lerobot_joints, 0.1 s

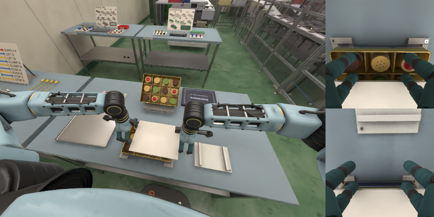R joints 91 24 -104 115 85 -78 -93, 355 -26 927, 0 -2 -100, -100 -8 0, 70, tips 19 -43 131, 19 43 131, -19 43 131, -19 -43 131. L joints 99 75 -116 136 79 -76 -114, 334 248 927, 0 -1 -100, 100 8 0, 70, tips 18 43 131, 19 -43 131, -19 -43 131, -19 43 131. Torso joints 731. Base. Head 15 50. Camera 128 21 1427, 62 16 -77, 26 -97 0
{"right_j1.pos": 91.1, "right_j2.pos": 23.6, "right_j3.pos": -104.1, "right_j4.pos": 114.6, "right_j5.pos": 85.1, "right_j6.pos": -78.1, "right_j7.pos": -93.3, "right_grip.pos": 62, "right_thumb_x.pos": 18.6, "right_thumb_y.pos": -43.2, "right_thumb_z.pos": 131.2, "right_index_x.pos": 18.6, "right_index_y.pos": 42.7, "right_index_z.pos": 131.1, "right_middle_x.pos": -18.6, "right_middle_y.pos": 42.9, "right_middle_z.pos": 131.1, "right_ring_x.pos": -18.6, "right_ring_y.pos": -42.9, "right_ring_z.pos": 131.1, "left_j1.pos": 99.4, "left_j2.pos": 75.1, "left_j3.pos": -115.8, "left_j4.pos": 136.0, "left_j5.pos": 79.4, "left_j6.pos": -76.2, "left_j7.pos": -113.8, "left_grip.pos": 62, "left_thumb_x.pos": 18.2, "left_thumb_y.pos": 43.1, "left_thumb_z.pos": 131.1, "left_index_x.pos": 18.6, "left_index_y.pos": -42.8, "left_index_z.pos": 131.1, "left_middle_x.pos": -18.6, "left_middle_y.pos": -43.3, "left_middle_z.pos": 131.4, "left_ring_x.pos": -18.6, "left_ring_y.pos": 42.8, "left_ring_z.pos": 131.2, "t1.pos": 731.2, "forward.pos": 0.0, "left.pos": 0.0, "turn_left.pos": 0.0, "pan.pos": 14.9, "tilt.pos": 49.9}

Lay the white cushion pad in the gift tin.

{"right_j1.pos": 90.0, "right_j2.pos": 16.4, "right_j3.pos": -102.9, "right_j4.pos": 109.4, "right_j5.pos": 85.5, "right_j6.pos": -78.0, "right_j7.pos": -91.4, "right_grip.pos": 62, "right_thumb_x.pos": 18.6, "right_thumb_y.pos": -43.1, "right_thumb_z.pos": 130.4, "right_index_x.pos": 18.6, "right_index_y.pos": 42.6, "right_index_z.pos": 130.6, "right_middle_x.pos": -18.6, "right_middle_y.pos": 43.7, "right_middle_z.pos": 131.1, "right_ring_x.pos": -18.6, "right_ring_y.pos": -43.7, "right_ring_z.pos": 131.1, "left_j1.pos": 99.5, "left_j2.pos": 82.4, "left_j3.pos": -116.0, "left_j4.pos": 135.4, "left_j5.pos": 78.7, "left_j6.pos": -77.4, "left_j7.pos": -121.5, "left_grip.pos": 63, "left_thumb_x.pos": 18.4, "left_thumb_y.pos": 43.8, "left_thumb_z.pos": 130.4, "left_index_x.pos": 18.6, "left_index_y.pos": -43.8, "left_index_z.pos": 130.6, "left_middle_x.pos": -18.6, "left_middle_y.pos": -42.9, "left_middle_z.pos": 131.5, "left_ring_x.pos": -18.6, "left_ring_y.pos": 42.3, "left_ring_z.pos": 131.2, "t1.pos": 731.2, "forward.pos": -0.1, "left.pos": 0.2, "turn_left.pos": 0.0, "pan.pos": 14.8, "tilt.pos": 50.0}
